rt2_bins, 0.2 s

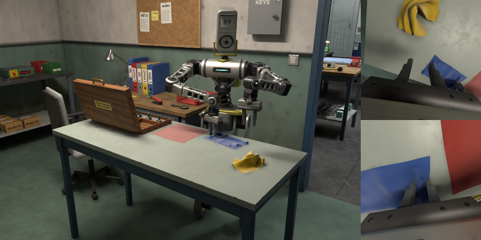R 362 26 19, 0 0 -100, -42 -91 0, 27. L 540 271 171, 0 1 -100, -9 -100 -1, 40. Base. Camera 2089 550 680, -88 -37 -30, -39 92 -1

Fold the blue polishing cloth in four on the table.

0 128 128 127 128 128 128 193 128 128 128 128 128 128 162 128 128 128
